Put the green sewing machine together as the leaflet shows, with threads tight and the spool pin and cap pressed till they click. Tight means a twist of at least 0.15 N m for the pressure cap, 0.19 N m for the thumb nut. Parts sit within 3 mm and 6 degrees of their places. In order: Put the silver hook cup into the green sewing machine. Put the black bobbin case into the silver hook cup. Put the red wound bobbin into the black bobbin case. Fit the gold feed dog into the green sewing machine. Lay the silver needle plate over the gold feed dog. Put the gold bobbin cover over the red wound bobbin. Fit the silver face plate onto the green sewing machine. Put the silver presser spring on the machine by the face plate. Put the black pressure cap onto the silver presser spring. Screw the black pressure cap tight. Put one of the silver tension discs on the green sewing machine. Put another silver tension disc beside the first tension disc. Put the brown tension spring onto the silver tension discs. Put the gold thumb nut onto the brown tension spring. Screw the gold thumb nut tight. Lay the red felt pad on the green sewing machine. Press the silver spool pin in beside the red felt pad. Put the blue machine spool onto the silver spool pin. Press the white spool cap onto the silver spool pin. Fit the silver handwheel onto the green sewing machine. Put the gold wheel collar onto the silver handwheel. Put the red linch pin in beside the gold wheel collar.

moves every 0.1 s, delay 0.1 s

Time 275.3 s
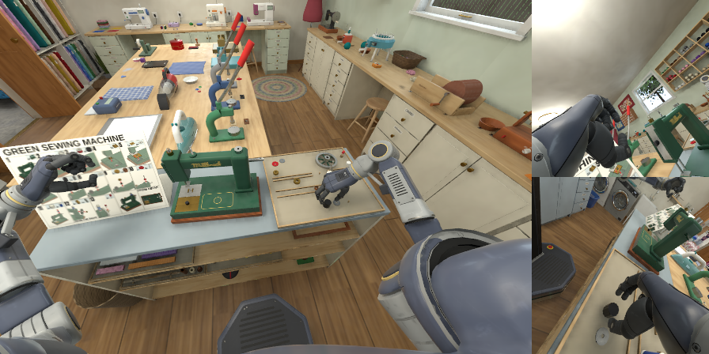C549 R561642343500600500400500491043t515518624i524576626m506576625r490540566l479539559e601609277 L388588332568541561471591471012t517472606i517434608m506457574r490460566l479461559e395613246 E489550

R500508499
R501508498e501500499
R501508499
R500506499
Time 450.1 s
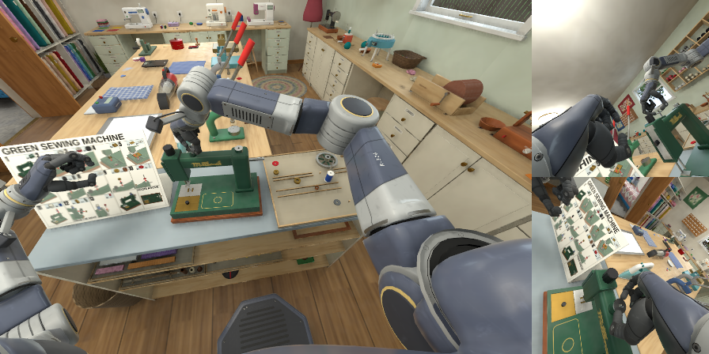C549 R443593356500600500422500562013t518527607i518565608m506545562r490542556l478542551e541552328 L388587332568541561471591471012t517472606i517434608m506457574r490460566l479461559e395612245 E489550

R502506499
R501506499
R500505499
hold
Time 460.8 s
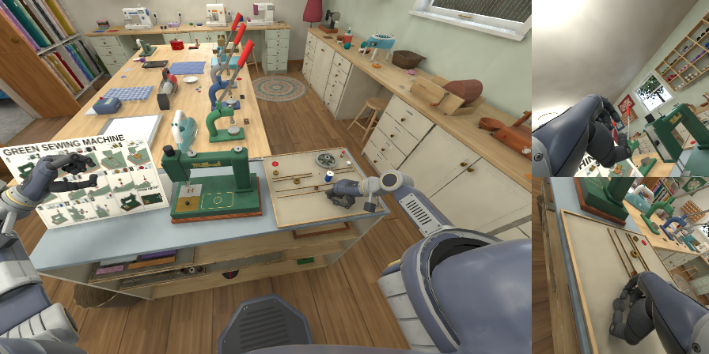C549 R573654347500600500422500562012t518527607i518565608m506543565r491541557l479541552e612601258 L388588332568541561471591471012t517472606i517434608m506457574r490460566l479461559e395612245 E489550

R501491499
R500490499m500501499r500501499
R500492499
hold
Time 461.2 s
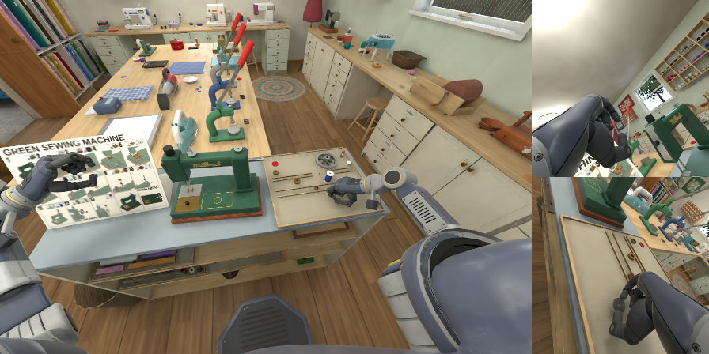C549 R573650347500600500422500562012t518527607i518565608m506545563r490542556l478541551e613599258 L388588332568541561471591471012t517472606i517434608m506457574r490460566l479461559e395612245 E489550

hold
hold
R498495499
R495490498
R493483498
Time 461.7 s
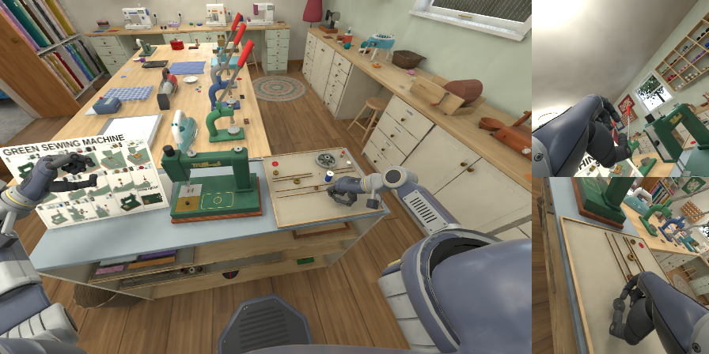C549 R572649347500600500422500562012t518527607i518565608m506545562r490542556l479541551e613599258 L388588332568541561471591471012t517472606i517434608m506457574r490460566l479461559e395612245 E489550

R491476499
R487468500e508485510
R483463501e509481514
R480459501
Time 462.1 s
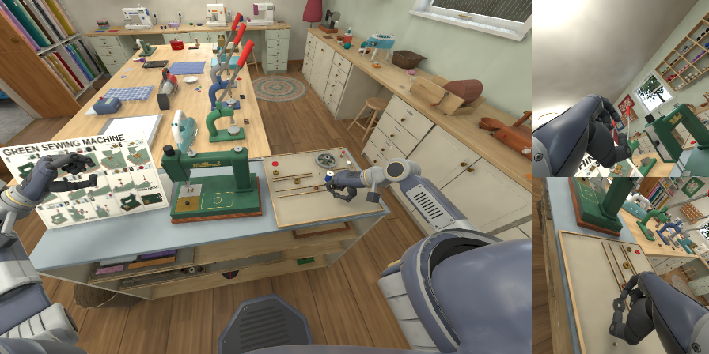C549 R568639347500600500422500562012t518527607i518565608m506545562r490542556l479541551e616595260 L388588332568541561471591471012t517472606i517434608m506457574r490460566l479461559e395612245 E489550

R479457500
R482457499
R483459500e505477519
R478463501e502476523
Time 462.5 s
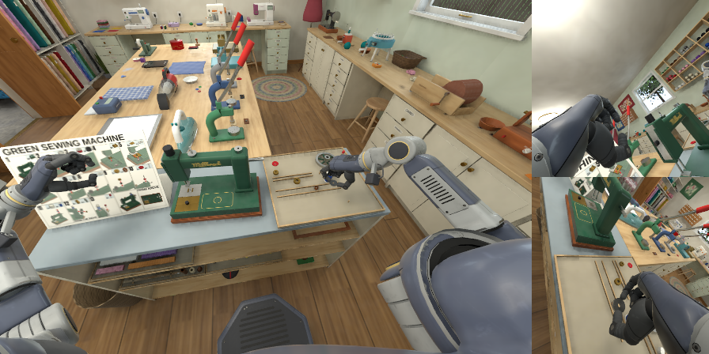C549 R560621347500600500422500562012t518527607i518565608m506545562r490542556l479541551e619586267 L388588332568541561471591471012t517472606i517434608m506457574r490460566l479461559e395612245 E489550

R471467503e498478528
R466472505
R462476505500500500500
R459479506
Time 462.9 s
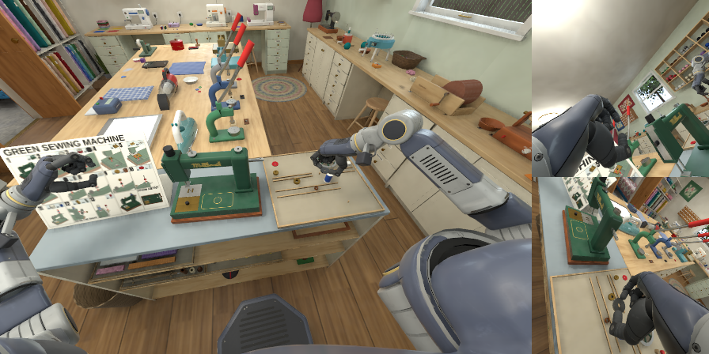C549 R547607349500600500422500562012t518527607i518565608m506545562r490542556l479541551e618577279 L388588332568541561471591471012t517472606i517434608m506457574r490460566l479461559e395612245 E489550

R458480507e484480538
R459479507e482478537
R459478506e479478535
R459478506
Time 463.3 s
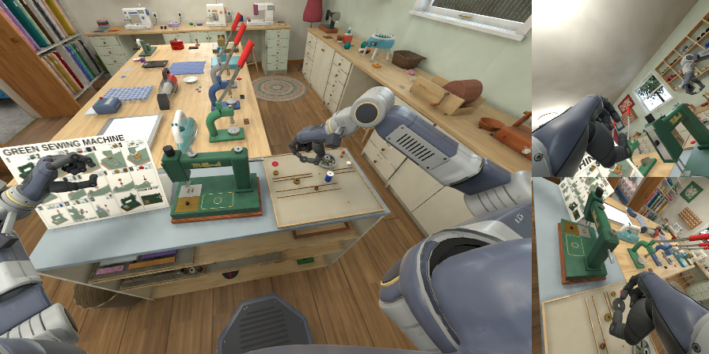C549 R529597352500600500422501562012t518527607i518565608m506545562r490542556l479541551e612568295 L388588332568541561471591471012t517472606i517434608m506457574r490460566l479461559e395612245 E489550

R459479506
R459480504
R459479503e469479527
R459479504e466478525
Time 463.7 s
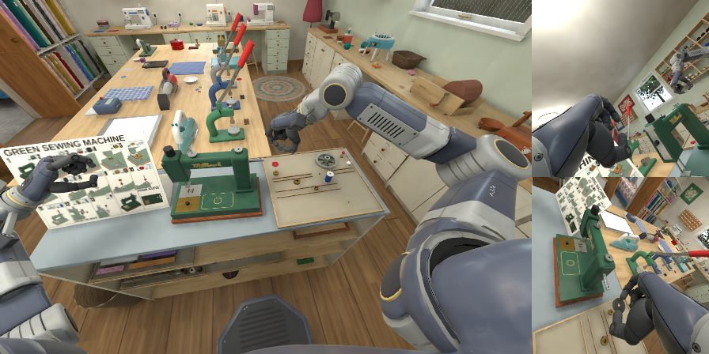C549 R511589355500600500422501562012t518527607i518565608m506545562r490542556l479541551e600560310 L388589332568541561471591471012t517472606i517434608m506457574r490460566l479461559e395613245 E489550

R459480505e464481523
R458484505e462485521
R457490504e461489518
R455497501e460492516
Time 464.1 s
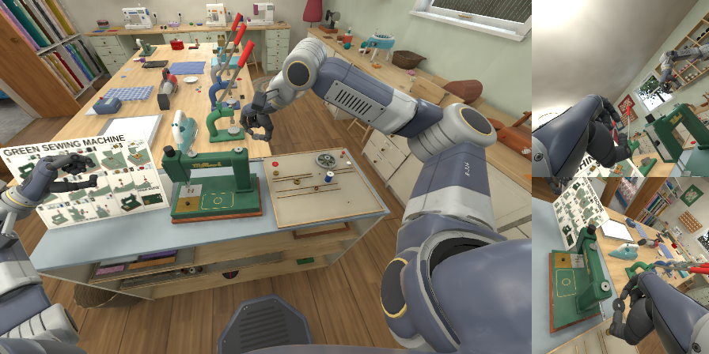C549 R492580358500600500422501562012t518527607i518565608m506545562r490542556l479541551e585551320 L388589332568541561471591471012t517472606i517434608m506457574r490460566l479461559e395613245 E489550

R455501497e460494513
R455503497e460496511
R456504499e458499509
R455504500e457499507
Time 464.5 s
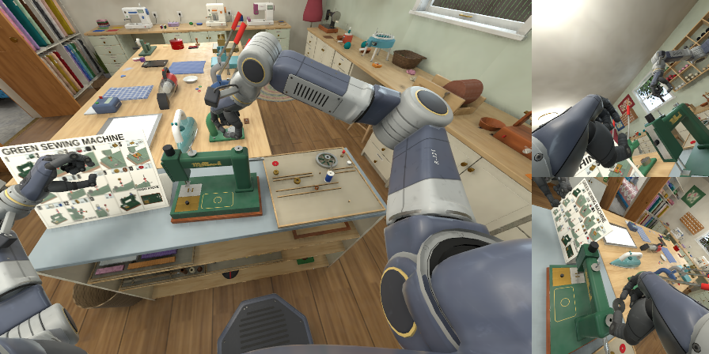C549 R469580358500600500422501562012t518527607i518565608m506545562r490542556l479541551e562547327 L388588332568541561471591471012t517472606i517434608m506457574r490460566l479461559e395612245 E489550

R455506499e456501504
R459508498e460503501
R466510498e466505500
R476512497e476505499
